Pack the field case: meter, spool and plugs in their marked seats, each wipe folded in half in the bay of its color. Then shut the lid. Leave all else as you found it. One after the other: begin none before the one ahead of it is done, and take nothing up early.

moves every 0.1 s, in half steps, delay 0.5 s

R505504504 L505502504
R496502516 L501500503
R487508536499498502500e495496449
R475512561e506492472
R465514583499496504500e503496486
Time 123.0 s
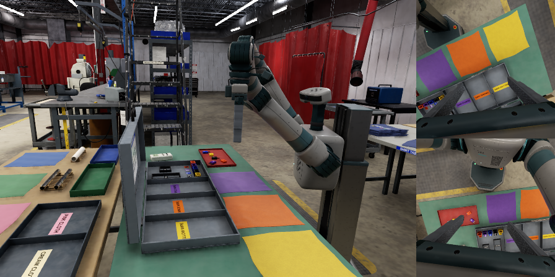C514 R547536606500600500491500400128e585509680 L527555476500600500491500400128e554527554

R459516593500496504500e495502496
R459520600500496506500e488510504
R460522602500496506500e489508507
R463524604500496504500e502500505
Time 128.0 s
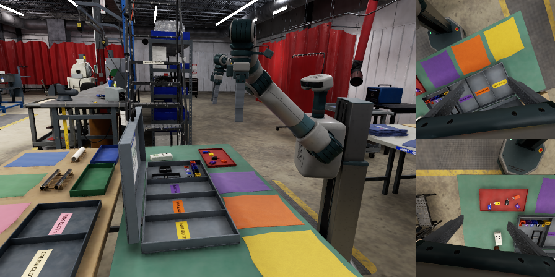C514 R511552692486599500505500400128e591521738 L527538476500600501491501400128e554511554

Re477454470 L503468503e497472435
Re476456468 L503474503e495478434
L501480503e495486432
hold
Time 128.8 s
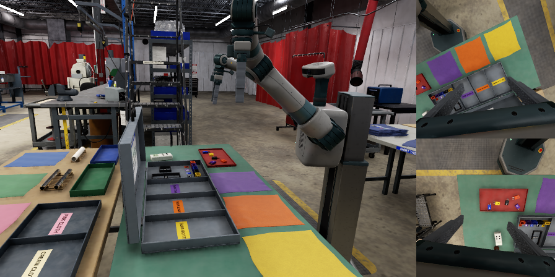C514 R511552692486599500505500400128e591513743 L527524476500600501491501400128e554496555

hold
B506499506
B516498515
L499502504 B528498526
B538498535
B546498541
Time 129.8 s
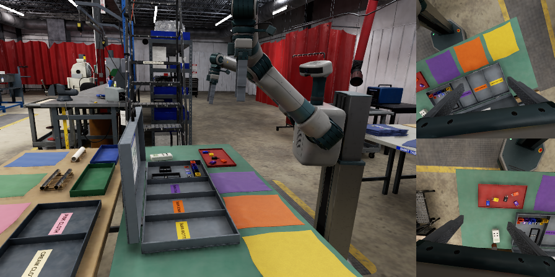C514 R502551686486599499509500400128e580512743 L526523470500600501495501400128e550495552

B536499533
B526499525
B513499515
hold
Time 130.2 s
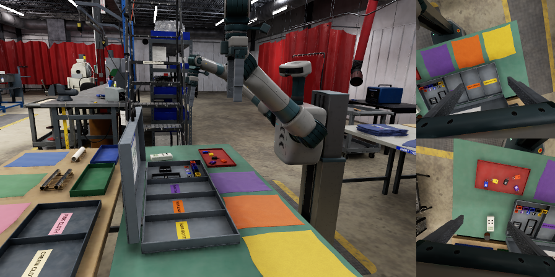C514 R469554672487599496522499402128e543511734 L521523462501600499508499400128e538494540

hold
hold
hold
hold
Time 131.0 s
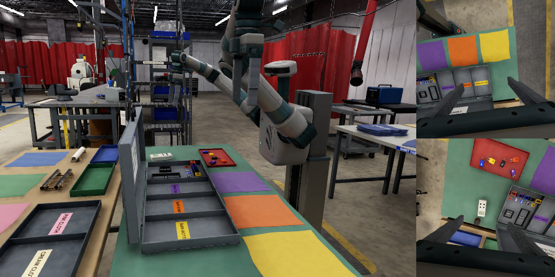C514 R451551650486599495533500406128e515509723 L527523447499600501519501402128e532492527

hold
hold
hold
R497526503501500498496 L502502507 B500500500
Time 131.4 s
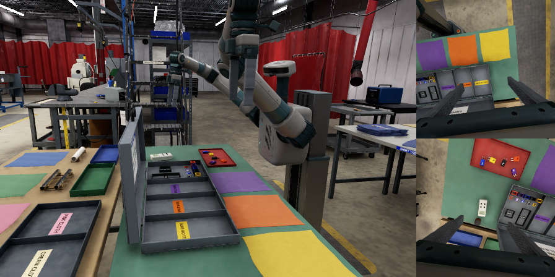C514 R448552651487599495533500405128e514509722 L524523447500600501519501402128e531492527

R489548502501500498488
R480576501501500496500
R473592503502498494481
R473602503500498494500e441536452
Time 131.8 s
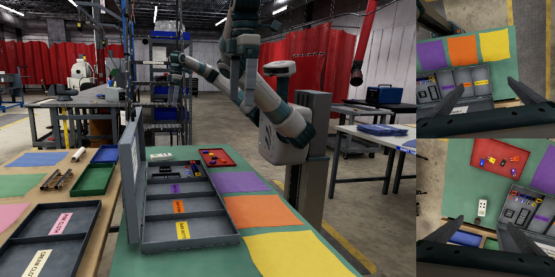C514 R449551650486599496533500405128e515509722 L525523446499600501519501402128e531492527

R473604503500498494478e442536450
R475606504502500494500
R475610504502500494493
R475610504502500494500
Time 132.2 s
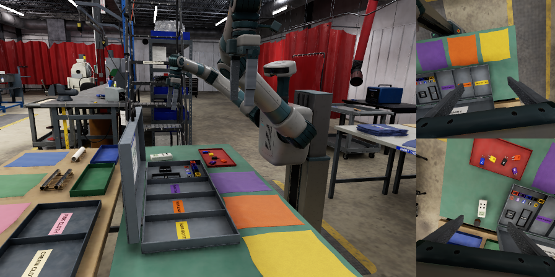C514 R447558650488599496533500406128e512512722 L525523447500600501519501402128e531492527

R473610503502500494492e439550441
R474610501502498494500e438550436
R473608498502498494495e440550433
R477600500e441552435
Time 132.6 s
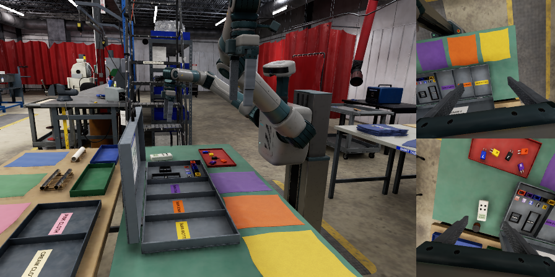C514 R442576650492600497534500406101e507518721 L524523447500600501519501402128e531492527

R480588503501500496497e447548437
R485568505e453540442
R490548503501500498500e461530445
R497528503
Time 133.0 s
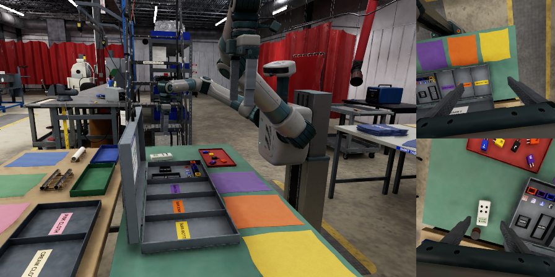C514 R437596650496600499534500406086e501527719 L524523447500600501519501402128e531492527

R501512503500500500500
hold
hold
R500500504
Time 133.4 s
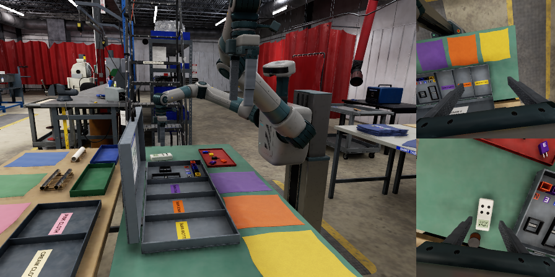C514 R433612650500600500535500406078e496534716 L524523447500600501519501402128e531492527

R500502504500500500503
R502510505
R504522506500500500493
R504534508
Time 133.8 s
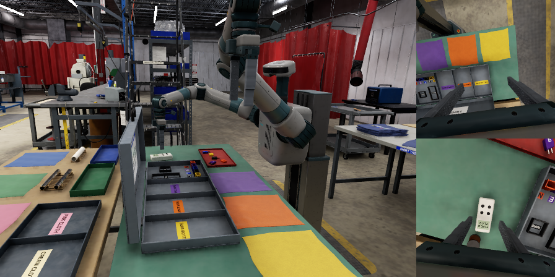C514 R432616649500600500535500406078e495535715 L524523447500600501519501402128e531492527

R503542510500500500491
R505548510
R505550510
R503546510
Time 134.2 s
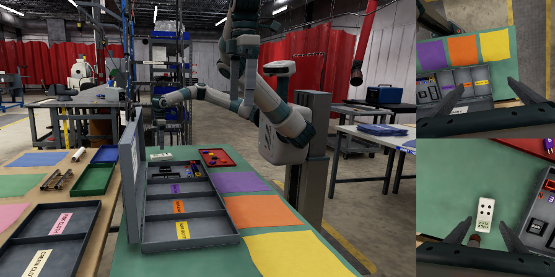C514 R432616650500600500535500406081e495536715 L524523447500600501519501402128e531492527

R504540508
R504532508
R504522506
R504514506499500502503
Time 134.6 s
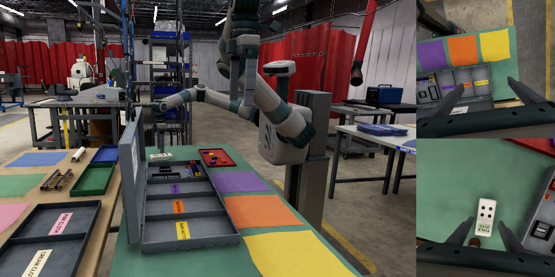C514 R432623650500600500535500406072e494539716 L524523447500600501519501402128e531492527

hold
R502502505500500500496
hold
hold
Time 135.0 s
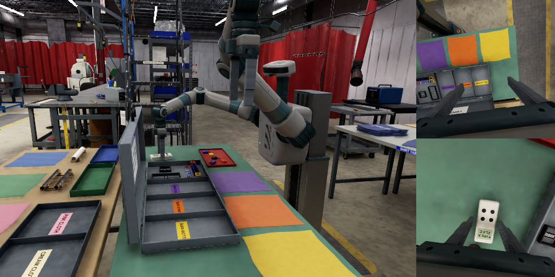C514 R432630651500600500535500406072e494543716 L524523447500600501519501402128e531492527

hold
hold
hold
hold
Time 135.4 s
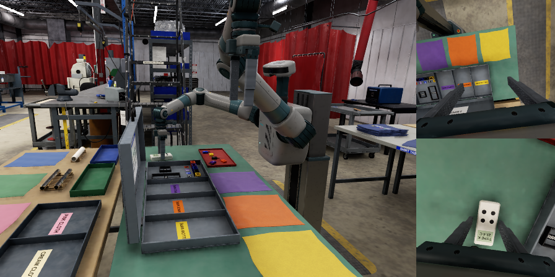C514 R433631652500600500535500406071e494544717 L525523447500600501519501402128e531492527

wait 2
R503500499500500500495
R502500494e474504450
R502502494500500500493e474504450
hold
R503502503500500500495
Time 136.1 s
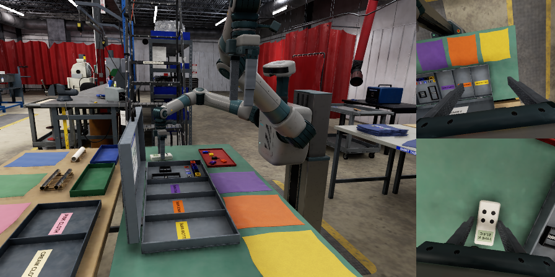C514 R432631652500600500535500406070e494544717 L524523447500600501519501402128e531492527

hold
hold
R502502505500500500493
hold
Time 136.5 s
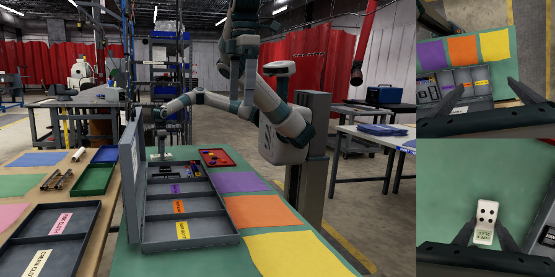C514 R432631650500600500535500406058e493543716 L524523447500600501519501402128e531492527

hold
R503502503500500500504
hold
hold
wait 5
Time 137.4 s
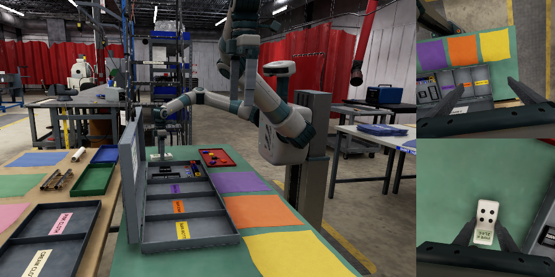C514 R432631650500600500535500406056e493543716 L524523447500600501519501402128e531492527

R500502504
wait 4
R501478503
R502452501
R504426495
R508420490
R511436476500504500500
R514456463500506500500e471480429
R522476442500508500500
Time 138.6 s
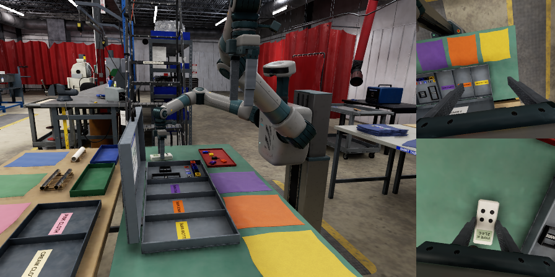C514 R432631651500600500535500406056e493543715 L524523447500600501519501402128e531492527

R527482427500508500500
R532486409500508500500
R533488399500508500500
R534492393500508500500e457494380
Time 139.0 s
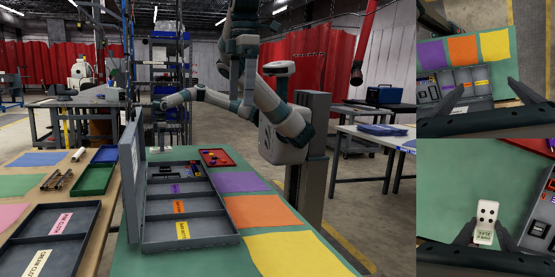C514 R433618648500600500534500406056e495537715 L524523447500600501519501402128e531492527

R536494392498508499500e460494374
R533496395497506501500
R530498398497506501500
R525500405
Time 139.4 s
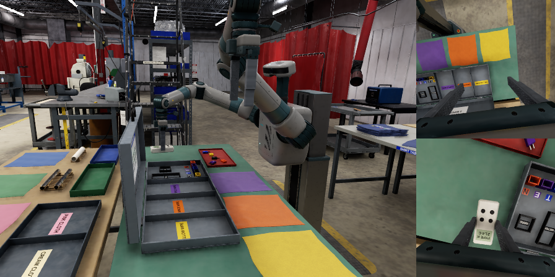C514 R437614636500600500530500404056e492533707 L525523447500600501519501402128e531492527

R522504408500504500500
R519508409500504500500
R522508408500504500500e479520368
R524510407499504502500e483522368
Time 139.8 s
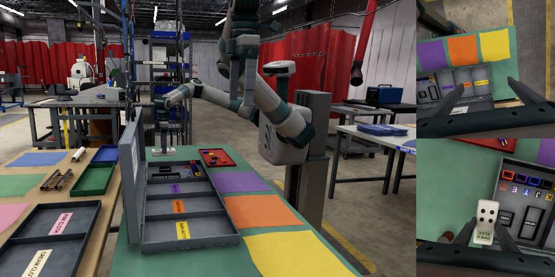C514 R442613616500600500525500403056e488529694 L524523447500600501519501402128e531492527

R525510409499504502500e487526369
R523514417e489534376
R518516428498504499500e491538386
R513516443
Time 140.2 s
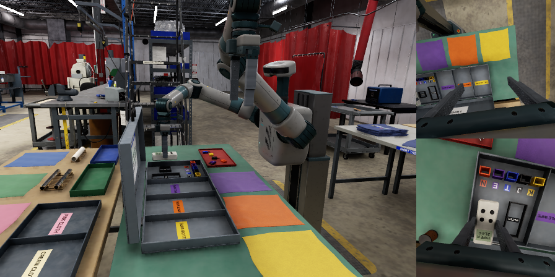C514 R446613598500600500522500403056e485529680 L525523447500600501519501402128e531492527

R509512459
R504506478
R503502493
hold
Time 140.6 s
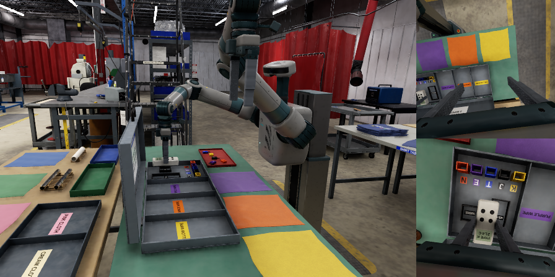C514 R450615582500600500520500402056e484529664 L524523447500600501519501402128e531492528

hold
hold
R501512503
R501524503501500503500
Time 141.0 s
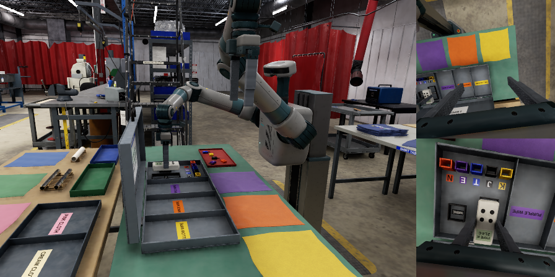C514 R451618573500600500519500402056e483531656 L524523447500600501519501402128e531492528

R500534504
R500534504
R500524504
R500512504
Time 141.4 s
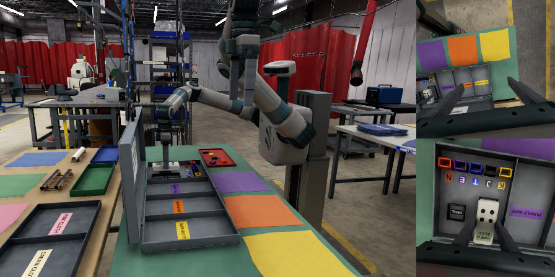C514 R451618572500600499519499402056e483531656 L524523447500600501519501402128e531492528

hold
hold
hold
R503502503
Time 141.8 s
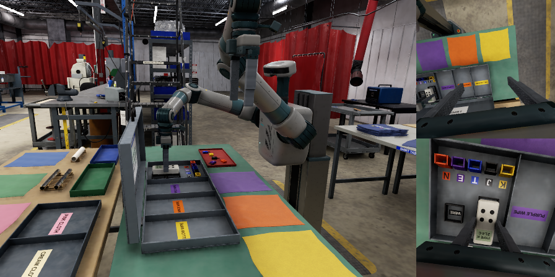C514 R451623572499600500519500402056e483533655 L525523447499600501519501402128e531492528

R503506503
R503510503
R501510503
R501510503
R503512503
R504512501
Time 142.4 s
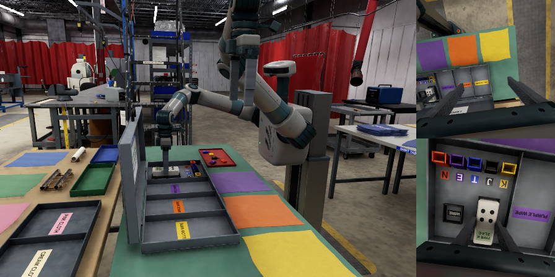C514 R451624572499600500519500402056e482534655 L524523447500600501519501402128e531492528

R504512501
R503512503
R503512503
R503510503
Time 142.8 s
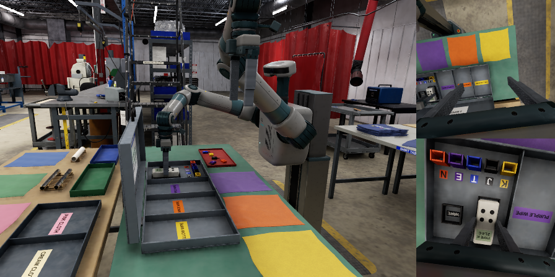C514 R451626572499600500519500402056e482535655 L524523447500600501519501402128e531492528

R503510503
R503510503500500500500
R505500504 L504502506
R502500505
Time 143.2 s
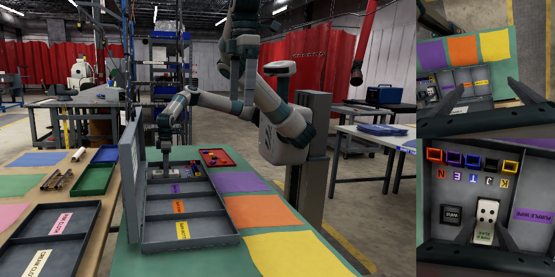C514 R451628572499600500519500402056e482536655 L524523447500600501519501402128e531492528

hold
R500500504
hold
hold
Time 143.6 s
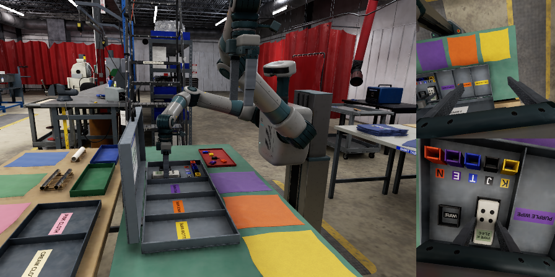C514 R451629572500600500519500402056e481537655 L524523447500600501519501402128e531492528

R501500503500500500509
hold
R500500504500500500514
hold
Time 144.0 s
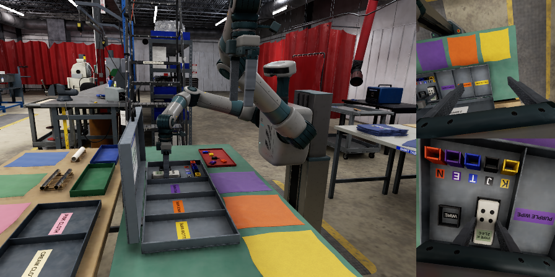C514 R451629572500600500519500402056e481537655 L524524447500600501519501402128e531493528

hold
hold
R503478503
R506452502
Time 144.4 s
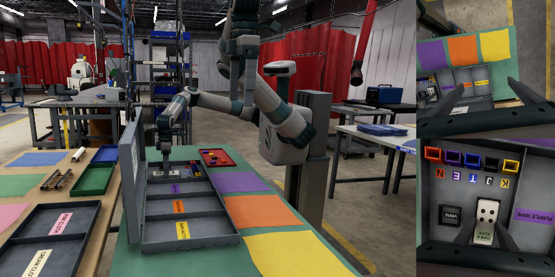C514 R451629572500600500519500402069e481537655 L524523447500600501519501402128e531492528

R506428502500500500505
R507426503
R501442513
R497462526502498501500
R490480550502498501505
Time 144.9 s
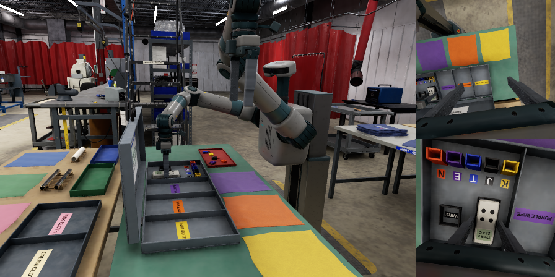C514 R451627572500600500519500402070e481537655 L524524447500600501519501402128e531492528

R485488569500496500500e495512509
R478490592500496500497
R475488606
R475488619500498500500
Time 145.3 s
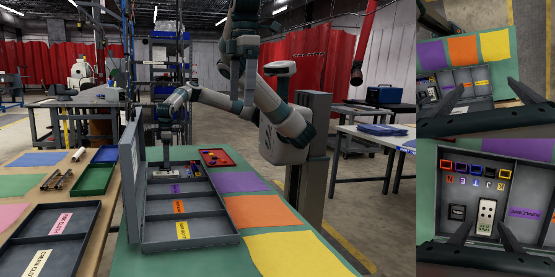C514 R452615573500600500519500402072e483531656 L525524447499600501519501402128e531492528

R474488627500498500500
R473492631500496500500e502518556
R470494632
R468496627502496501500
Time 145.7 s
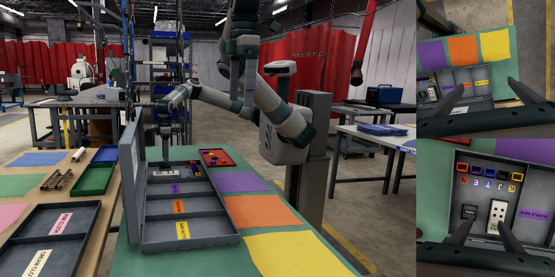C514 R449613585500600500521500402072e484528666 L524523447500600501519501402128e531492528

R465500622
R465502611502496501500
R462504601500496500500e494526511
R451504593500494500500
